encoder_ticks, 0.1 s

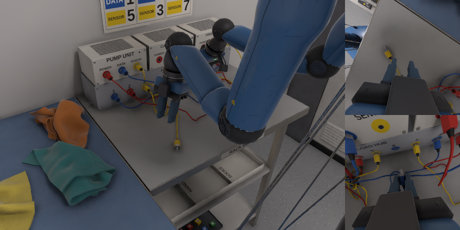R joints -18 15 85 -9 -77 20, 599 -80 89, 42 -2 -91, -3 -100 0, 18. L joints -11 5 100 -14 -112 115, 442 197 89, -8 24 -97, 95 31 0, 32. Torso joints 800. Base. Camera -162 613 629, 65 -48 -59, -58 -82 2
1841,2217,3018,1950,1174,2279,18,1924,2105,3190,1889,775,3353,32,800,0,0,2048

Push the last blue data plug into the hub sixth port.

1851,2275,2904,1960,1238,2261,0,1936,2067,3210,1931,764,3543,32,800,0,0,2048
